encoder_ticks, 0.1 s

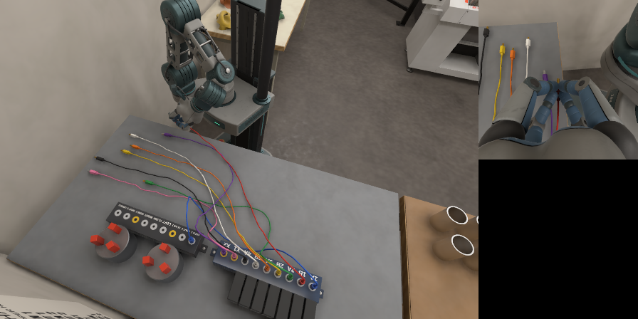R joints 29 -118 10 128 58 75 -117, 328 29 92, 20 -63 -75, -84 28 -47, 8, tips 0 -12 157, 13 0 158, 0 15 159, -15 0 159. Torso joints 536. Base. Camera 672 662 806, -42 -36 -83, -67 74 2
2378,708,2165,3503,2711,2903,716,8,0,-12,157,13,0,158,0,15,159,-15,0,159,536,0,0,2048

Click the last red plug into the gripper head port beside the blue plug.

2378,708,2166,3502,2710,2903,717,0,0,-12,157,12,0,157,0,-2,150,2,0,150,561,0,0,2048
